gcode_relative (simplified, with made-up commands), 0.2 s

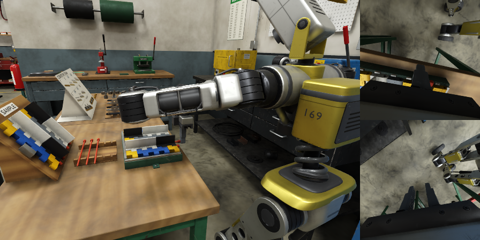R 291 -215 153, 0 0 -100, -91 41 0, 28. L 333 260 41, 0 0 -100, -99 13 0, 0. Base. Camera -355 612 412, 85 -41 -34, -43 -90 2

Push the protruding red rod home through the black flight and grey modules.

T2 G91 G1 X0.1 Y4.5 Z0.1
